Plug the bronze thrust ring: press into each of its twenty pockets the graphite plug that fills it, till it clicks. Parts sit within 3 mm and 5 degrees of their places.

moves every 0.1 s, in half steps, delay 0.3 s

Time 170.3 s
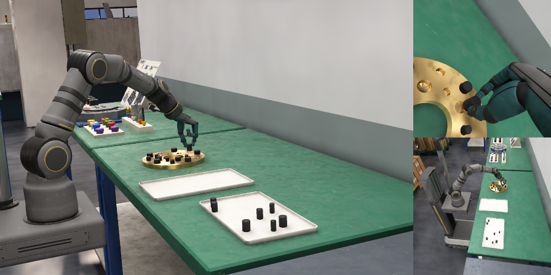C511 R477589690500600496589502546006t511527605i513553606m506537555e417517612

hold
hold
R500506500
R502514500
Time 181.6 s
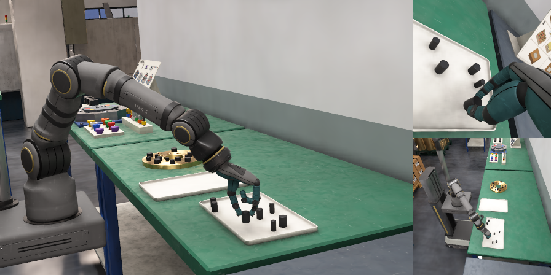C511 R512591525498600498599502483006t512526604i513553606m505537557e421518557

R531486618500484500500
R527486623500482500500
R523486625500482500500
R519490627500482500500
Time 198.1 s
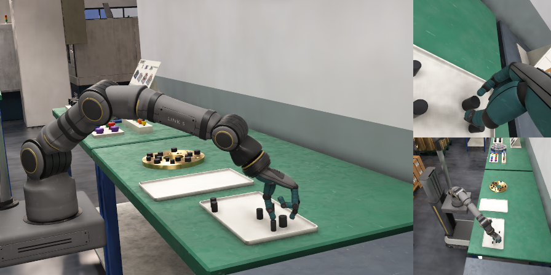C511 R532596527498600496600502494017t513519605i513560605m505536562e436534554

R500498502t500506500i500495500
hold
Rt500505500i500495500
Rt500504500i500495500
Rt500504500i500495500
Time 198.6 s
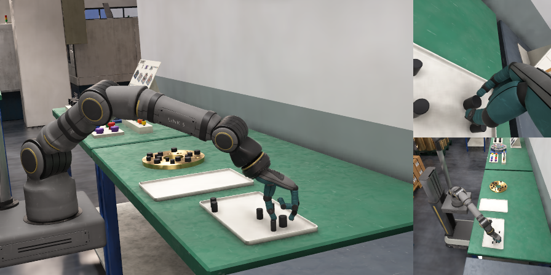C511 R532597527498600496600502494012t513522605i513557605m505536562e436534554

Rt500505500i500497500
Rt500504499i500496499
R500498502t501506498i501494498m500500498
R500490502m500500497
R498478502t500508498i501492498
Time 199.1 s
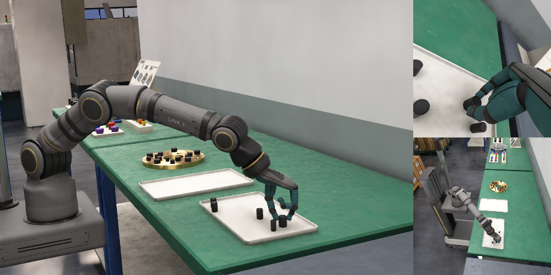C511 R532597527498600496600502494006t513526605i513553606m505536562e436533554

R497464510500498500500m500500497e488486499
R495456524500496500500m500500497e484478505
R493458550500494500500
R490466579500490500500
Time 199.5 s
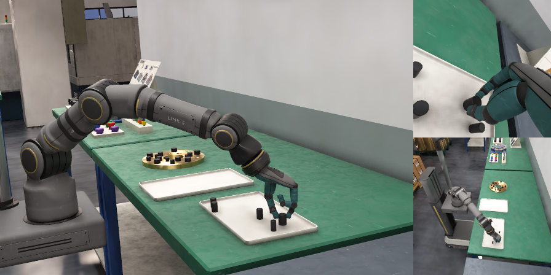C511 R532595527498600496600502494006t513526605i513553605m505536559e436533554

R490476603500488500500t501508498m500501498
R491484615502486500500
R491492625502486500500
R491494629500486500500
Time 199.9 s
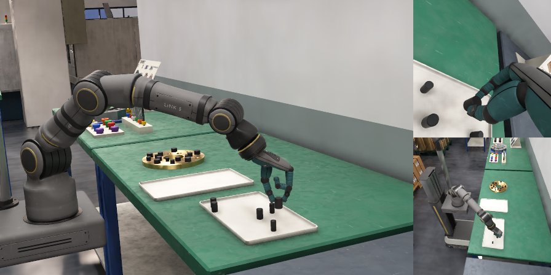C511 R531587535498600496600502498005t512527605i513552606m506536557e433527557

R487492629500486500500
R483490627500486502500
R479492625500484502500
R479494627500484500500
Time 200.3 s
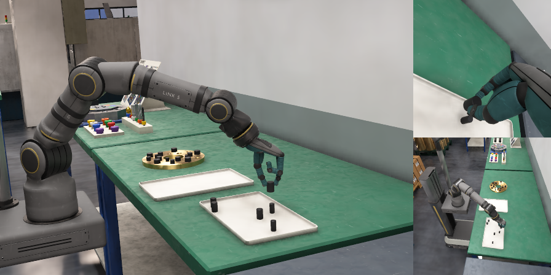C511 R529585558499600496600501507006t512527605i513553606m506537555e429520565

R475496626500486500500
R469496626502486500500
R463498628502486502500
R461498628500486500500
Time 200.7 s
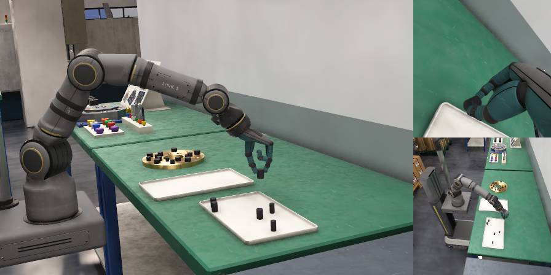C511 R525584582499600496599502517006t512527605i513553606m506537555e426515574

R461500626500486500500
R461502622500484500500
R461502620502484502500
R459500619502486502500
